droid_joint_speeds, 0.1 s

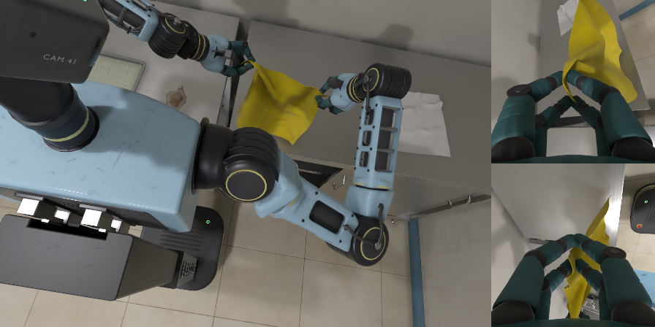R joints -32 55 48 123 -100 89 16, 385 -427 1199, 40 22 -89, -91 19 -36, 0, tips 18 -3 132, 19 7 134, -19 8 132, -19 -4 132. L joints 113 5 -120 108 32 -22 133, 421 -194 1222, 33 -74 -58, -81 9 -58, 0, tips 20 -2 130, 19 -14 130, -19 -7 131, -19 3 131. Torso joints 923. Camera -83 -220 1822, 36 -3 -93, 16 -98 9

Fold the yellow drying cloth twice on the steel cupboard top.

[-0.01, 0.14, 0.04, 0.02, -0.19, 0.04, 0.03, 1.00, 0.000, 0.000, 0.000, 0.000, 0.000, 0.000, 0.000, 0.000, 0.000, 0.000, 0.000, 0.000, -0.39, 0.09, 0.22, 0.00, 0.06, -0.22, 0.47, 1.00, 0.000, 0.000, 0.000, 0.000, 0.000, 0.000, 0.000, 0.000, 0.000, 0.000, 0.000, 0.000, 0.002]
